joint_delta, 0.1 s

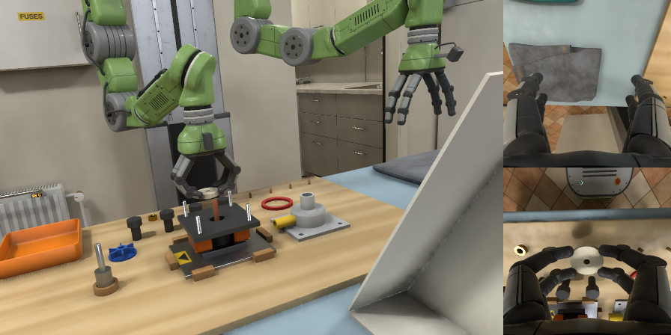R joints -20 -9 11 110 121 146 52, 373 -90 40, 0 0 -100, 0 100 0, 32, tips 18 -25 131, 18 23 131, -18 23 131, -18 -24 131. L joints 25 -8 70 50 122 145 -173, 478 386 153, 0 0 -100, 0 -100 0, 126, tips 18 74 147, 18 -74 147, -18 -74 147, -18 74 147. Torso joints 807. Base. Camera 1091 -290 280, -89 38 -25, 41 91 -9

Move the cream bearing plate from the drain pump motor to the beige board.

R500505474498540451539485t500513493i500478489m500479489r500522488 B500500500
